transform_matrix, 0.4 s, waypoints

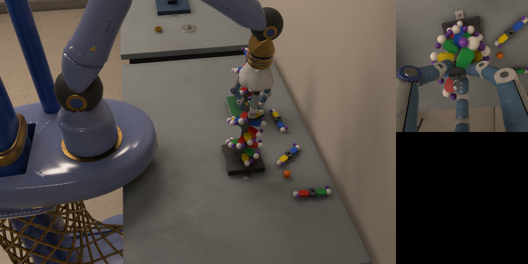R 486 -7 984, -5 2 -100, 75 -66 -6, 18, tips 0 -21 146, 11 7 145, -13 9 145. Base. Camera 229 -787 1675, 11 72 -69, 99 -15 0
matrix: 0.656 0.753 -0.053 0.486 0.754 -0.656 0.023 -0.007 -0.017 -0.055 -0.998 0.984; gripper: 0.018; thumb: 0.000 -0.021 0.146; index: 0.011 0.007 0.145; middle: -0.013 0.009 0.145
base: 0.000 0.000 0.000

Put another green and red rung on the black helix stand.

matrix: 0.656 0.753 -0.052 0.486 0.754 -0.656 0.023 -0.007 -0.017 -0.055 -0.998 0.980; gripper: 0.002; thumb: 0.000 -0.012 0.142; index: 0.011 0.005 0.145; middle: -0.009 0.000 0.141
